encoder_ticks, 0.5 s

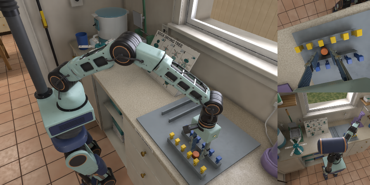R joints 53 53 2 69 -2 58 -50, 421 -485 60, 0 0 -100, 1 100 0, 46. Torso joints 432. Base. Camera -54 -780 793, 40 67 -63, 86 -51 0
2645,2650,2075,2834,2025,2709,1484,46,432,0,0,2048

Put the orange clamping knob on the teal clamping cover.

2643,2673,2074,2843,2024,2677,1486,46,432,0,0,2048
